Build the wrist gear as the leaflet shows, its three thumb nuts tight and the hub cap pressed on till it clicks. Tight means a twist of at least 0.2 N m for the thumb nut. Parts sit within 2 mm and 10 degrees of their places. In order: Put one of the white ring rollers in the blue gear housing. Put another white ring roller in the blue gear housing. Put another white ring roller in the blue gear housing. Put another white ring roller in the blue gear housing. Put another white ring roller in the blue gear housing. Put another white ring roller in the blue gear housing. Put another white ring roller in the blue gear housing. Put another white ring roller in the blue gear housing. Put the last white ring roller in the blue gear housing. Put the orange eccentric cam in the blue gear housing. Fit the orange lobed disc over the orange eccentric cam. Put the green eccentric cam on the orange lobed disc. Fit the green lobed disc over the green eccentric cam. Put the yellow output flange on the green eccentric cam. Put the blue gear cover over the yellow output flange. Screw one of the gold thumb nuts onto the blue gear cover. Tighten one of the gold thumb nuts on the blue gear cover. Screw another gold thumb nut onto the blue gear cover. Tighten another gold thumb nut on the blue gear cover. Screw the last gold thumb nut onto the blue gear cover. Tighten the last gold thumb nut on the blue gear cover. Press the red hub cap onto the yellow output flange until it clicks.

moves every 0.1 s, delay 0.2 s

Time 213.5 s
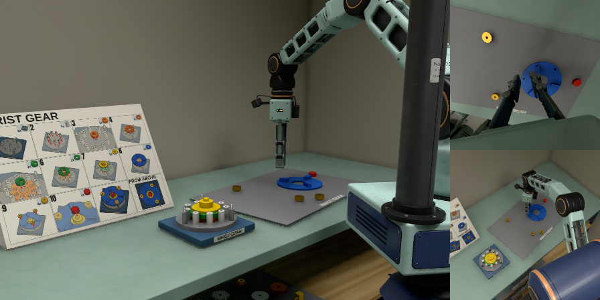C511 R542572586500600499522501597026e580466516

R504516507501499500500
R501516503
R500514501
R499512500
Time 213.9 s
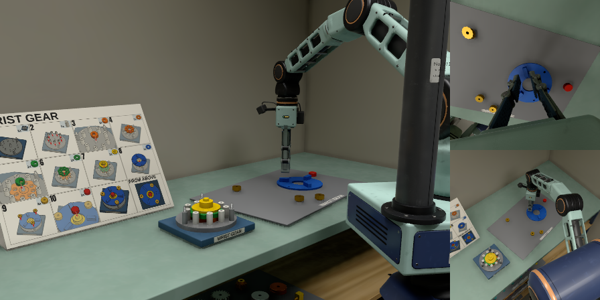C511 R546578593500600499518501598026e581474521

R500510499
R500509499
R500506500
hold
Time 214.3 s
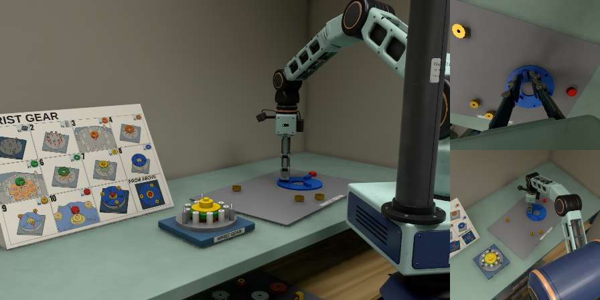C511 R546583594500600500518500598026e581476522

R500500501
hold
hold
hold
R500500500500500500474
